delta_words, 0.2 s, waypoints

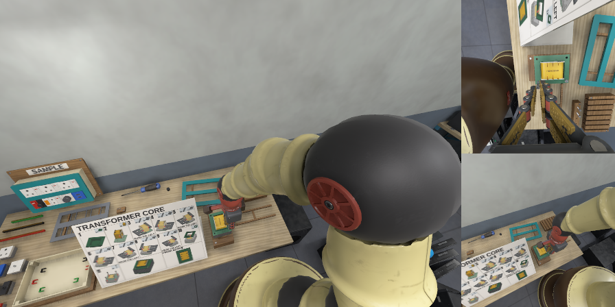R 2 764 296, 0 100 0, -26 0 97, 8. Base. Camera 1681, 0 75 66, 100 0 0

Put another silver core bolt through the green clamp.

R right 1 down 3 away 1 close 2 B500500500
